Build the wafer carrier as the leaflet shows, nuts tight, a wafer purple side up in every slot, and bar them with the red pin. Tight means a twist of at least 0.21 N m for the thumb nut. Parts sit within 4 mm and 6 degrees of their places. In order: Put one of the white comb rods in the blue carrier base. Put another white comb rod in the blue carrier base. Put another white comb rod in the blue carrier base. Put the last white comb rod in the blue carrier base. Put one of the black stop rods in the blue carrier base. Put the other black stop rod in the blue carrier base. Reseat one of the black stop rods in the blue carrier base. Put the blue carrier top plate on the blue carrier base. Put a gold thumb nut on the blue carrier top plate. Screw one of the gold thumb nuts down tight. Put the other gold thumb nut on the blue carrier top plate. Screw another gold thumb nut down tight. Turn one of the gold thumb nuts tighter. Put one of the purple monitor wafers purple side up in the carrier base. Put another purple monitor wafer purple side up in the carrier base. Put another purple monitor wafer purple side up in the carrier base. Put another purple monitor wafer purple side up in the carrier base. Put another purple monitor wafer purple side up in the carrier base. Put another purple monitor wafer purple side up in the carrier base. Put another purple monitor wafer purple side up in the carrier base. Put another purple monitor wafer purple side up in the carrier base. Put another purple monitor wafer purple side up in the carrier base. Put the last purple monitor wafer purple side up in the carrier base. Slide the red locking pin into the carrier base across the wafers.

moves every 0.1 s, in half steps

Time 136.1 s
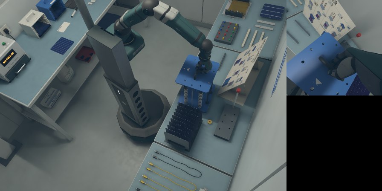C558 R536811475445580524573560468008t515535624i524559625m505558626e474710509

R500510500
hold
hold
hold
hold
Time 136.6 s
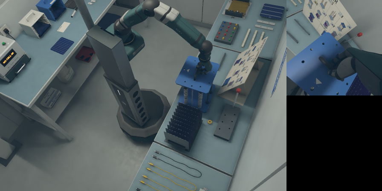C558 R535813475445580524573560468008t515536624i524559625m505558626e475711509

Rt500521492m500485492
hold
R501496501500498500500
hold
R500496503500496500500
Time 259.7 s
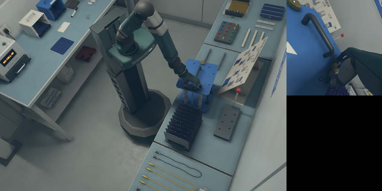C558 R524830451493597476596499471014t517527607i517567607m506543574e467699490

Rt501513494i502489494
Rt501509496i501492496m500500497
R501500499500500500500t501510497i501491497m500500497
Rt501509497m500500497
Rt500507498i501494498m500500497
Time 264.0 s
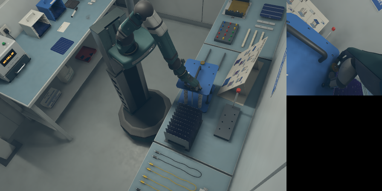C558 R524830452498600496584500446021t516522606i517571607m506544574e466699489

R501500501485474508500
R501500501485476508500
R501500501483476507500
R500500500483474507500
R500500500483476507500
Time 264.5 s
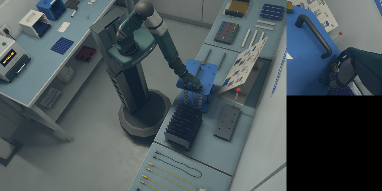C558 R524830451493598480594500467021t516522606i517571607m506544574e467699490

R499500501489486504500
hold
R500500500
R501500499500500500500
Rt501512500i501489501
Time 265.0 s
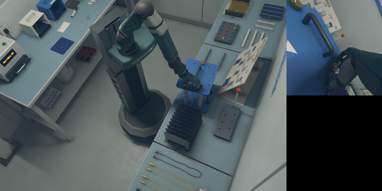C558 R524830451493597475596500473021t516522606i517571607m506544574e467699490

hold
Ri500493500
Rt500500498i500497498
R500502500t501506495i502491494m500500497
Rt502513493i503485491
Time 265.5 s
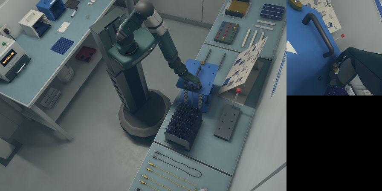C558 R524830451493597475596500473013t517526607i517565608m506544573e467699490

Rt502515493i503485491m500500497
Rt501513495i502487494m500500497
Rt501508498i502491497m500500497
Rt500506498i501492497m500500497
Rm500500497
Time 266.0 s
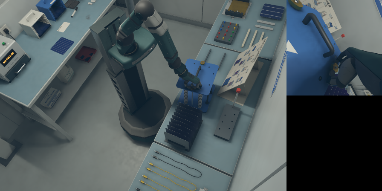C558 R524830451493597475596500473012t517527607i518565608m506544568e467699490

R500500500504506498500m500500497
R499500499511514496500
R500500497515522495500m500500497
R500500497517524493500t501507497i502490496
R499500499517524493500i502491496m500501498
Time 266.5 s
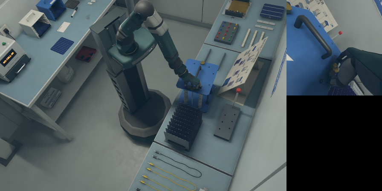C558 R524830451494599485592500460012t517527606i517565608m507544564e467699490

R499500499517524493500
R499500499512520495500t501506497i501491497m500501499
hold
R499498499501504499500t502507497i501491496
Rt502509496i502489495
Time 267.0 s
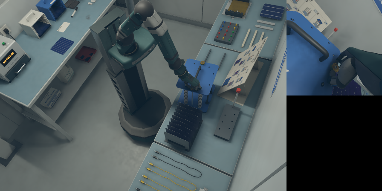C558 R524830452496600495586501449012t516528606i518565608m506545563e467699489

Rt502511495i502488494
R500500500503504497500t502513494i503485493
R500500500508514494500t502515493i503484492
R499498499512520492500
R499500501514522491500i502484492
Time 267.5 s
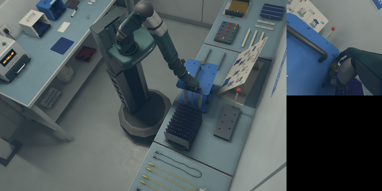C558 R524830452500600500581500442011t516528606i519564607m506545563e467699489

R499500501511518494500
R500498500505510497500
R500498500
hold
hold
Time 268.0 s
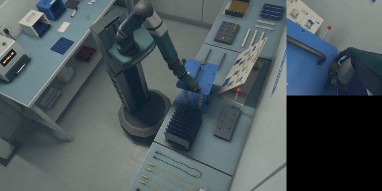C558 R524830452503600504576500435011t515529606i520564608m506545563e467699489

R500500500504508496500
R500500500509516492500t505515493
R499500499511520491500
R499500499509520490500
R499498499507512493500
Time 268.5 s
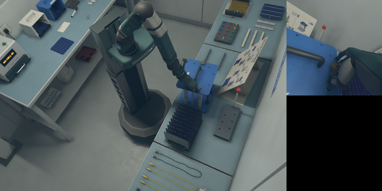C558 R524831452512599510566500425010t515530606i520564608m506545563e467699488

hold
R498498496500502500500
hold
R500500497501502499500
R497500497504510496500
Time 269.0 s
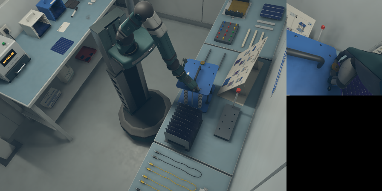C558 R524831452513599511565500424010t515529606i520564608m506545563e467699488

R496500496508516491500
R496500496511520488500t506514493
R497500497509520487500
R497500497505514491500
R497500497503506497500
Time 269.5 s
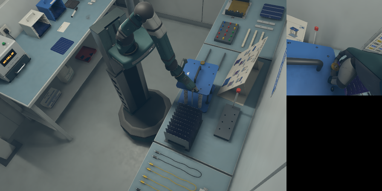C558 R524831453523596515554500416010t515530606i521564608m506545563e467700488

hold
Rt507514494i500483491
hold
hold
R496500496503506497500
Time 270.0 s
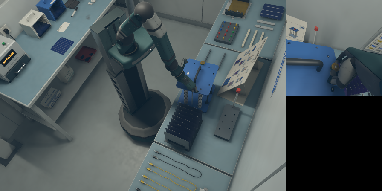C558 R525830453523596515554500416010t515529606i517564608m506545563e467700488

R496500496505512494500
R494500495506514490500
R494500495506514490500
hold
hold
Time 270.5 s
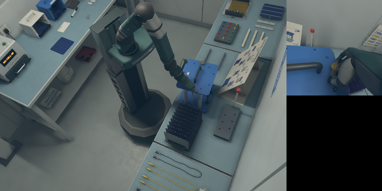C558 R525830453530594516547500412011t515529606i518565608m506545563e467700487

hold
Rt504508497i501491496
R496500496t500500501i500499500
Rt500498500i500502500
Rt500496500i500503500
R496502496501502499500t500493501i499506499m500499503
Rt501493502m500499507
R499500499t501496500i499503499m500498507
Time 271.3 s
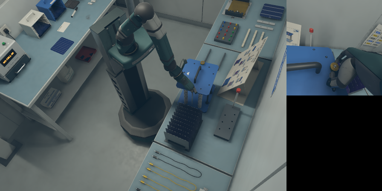C558 R524830452531594516546500411020t515523607i517571608m506544566e467700487

R500500500500500500500t502498500m500499507
R501500499496494504500t501499499i500499500m500500505
R504500501492482512500t501500499
R504498501488474519500t500501500m500501502
R503498500488472519500
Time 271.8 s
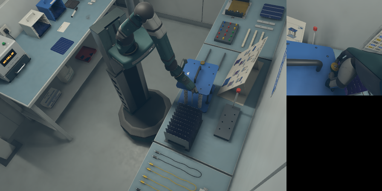C558 R524831452522596515555500416021t517521606i517571608m506543574e467700488

R503498500487472518500
R500498500485472516500
R500498500485472516500
R500498500485472514500
R500500500485472514500
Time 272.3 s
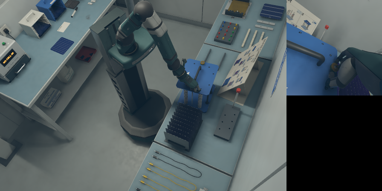C558 R524830452505600506574500433021t517522607i517571608m506544574e466699489

R500500500484472512500
R501500501484472512500
R501500501484472509500
R501500501488478508500
R500500500493488505500
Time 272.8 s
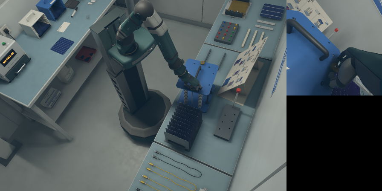C558 R524830451495600492588500452021t517522607i517571608m506544574e467699489

hold
hold
Rt501506500i501494500
Rt501512500i502488500
hold
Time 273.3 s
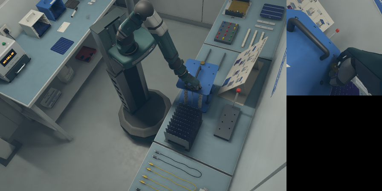C558 R524830451495599491589500454013t518527607i518566609m506544574e467699489

Rt500504499i500498498
Rt500505496i501492495m500500498
Rt500512493i502486491m500500497
Rt501514493i503484491m500500497
Rt501516493i503483492m500500497
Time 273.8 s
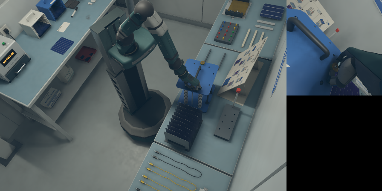C558 R524831451495599491589501453012t518528606i518565607m507544571e467699489

Rm500500497
Rm500500497
Rm500500497
hold
Rm500500497
hold
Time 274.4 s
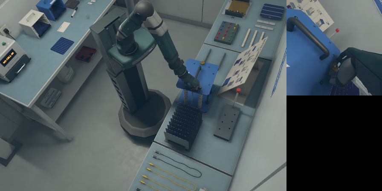C558 R524830451495599491588500453011t519528606i517565607m507544566e467699489

Rm500500497
hold
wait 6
R502498504
hold
hold
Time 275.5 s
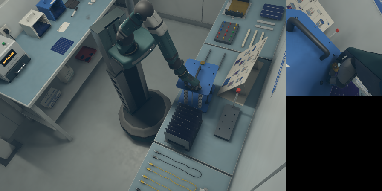C558 R524830451495599491588500453011t519528606i517565608m507544563e467699489

R502498504505508497500
R502498504511518494500
R500498503514522491500
R500498503514524491500
R500498503514524491500
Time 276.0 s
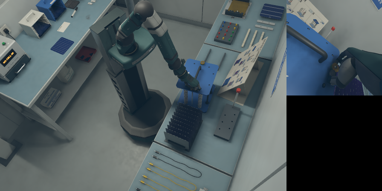C558 R524830452499600499582500443011t517529606i518565608m507544563e467699489

R499498501514524491500
R500498500512524489500
R499498499512522489500
R499498499507514493500
R497498497503506497500
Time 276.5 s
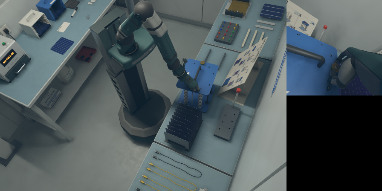C558 R525830452509599509569500428010t515529606i518564608m507544563e467699489

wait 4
R497498497
R496498496
hold
hold
hold
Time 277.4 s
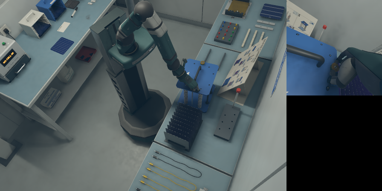C558 R524830452509599509569500427010t516529606i518564608m507544563e466699488

R497498497504510496500
R496498496508518491500
R496500496511520488500
R496500499511520488500
R496500499509520487500
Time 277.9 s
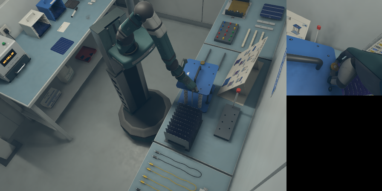C558 R524830452519597514558500418010t515529606i518564607m507544563e466699488

R496500499509520487500
R496500499510520485500
R496500499509520487500
R496500499506514490500
Rt506515493m500501499
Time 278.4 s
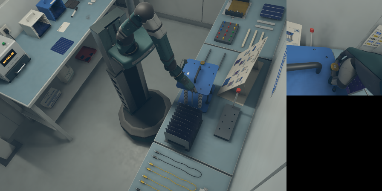C558 R525830452531594516546500411010t513529606i518564608m507544563e467700487

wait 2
Rt503508497i501491496
Rt499500500i500499500m500499501
Rt500498500i500502500
R497500497t500496500i500503500
Rt501493500i499506499m500500503
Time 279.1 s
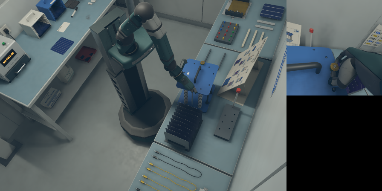C558 R524830452531594516546500411014t513527606i518567608m507544563e467700487

Rt502493500i499506499m500500506
Rt503497500i499504499m500499507
Ri500501500m500500506
R500492500t501499500i499501500m500500505
R500478500i500501500
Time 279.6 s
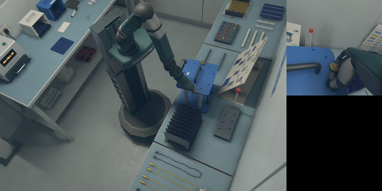C558 R524830452531594516545500411022t516521606i517573607m507543572e466700487

R500466503499498501500
R501460508497494503500
R505458515495488506500t501501500i500499500
R509460526491478508500
R509462535488472511500
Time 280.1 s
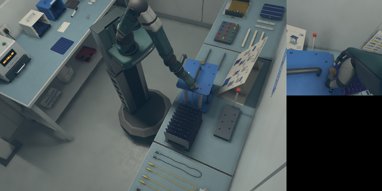C558 R525820455526595515553499415023t516521606i517573607m507543574e460694494

R510466541487468512500
R511470545484466512500
R513474546485464511500
R514478547485466511500
R514482544485468508500
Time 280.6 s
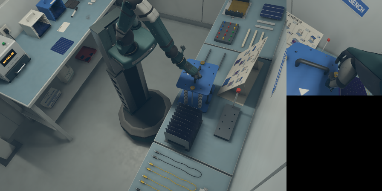C558 R527813465513599507576495435022t517521606i517573607m507543574e454689502

R512486540486472507500
R511490533490476505500
R509494529490480505500
R509496526492482503500
R510496525492482503500
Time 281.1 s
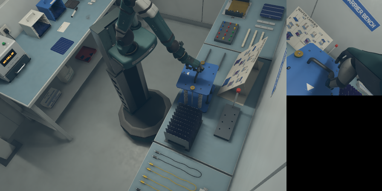C558 R529810473507600499588493454022t517521606i517573607m507543574e453688506

R510496528492482503500
R512498529490480502500
R512500532487476502500
R513504533486474504500
R515506535486474504500
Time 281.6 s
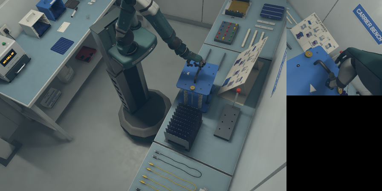C558 R532810479506599491595492470022t517521606i517573607m507543574e454688508

R518508534486472504500
R518510534485470502500
R519514536483470501500
R521518537482468503500
R522520538482468503500
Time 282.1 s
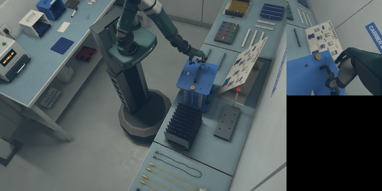C558 R537813488507597476600493500022t517521606i517573607m507543574e458689509

R523524537480468501500
R525526535480468501500
R526530534480466501500
R526532531480470501500
R521532527483474501500
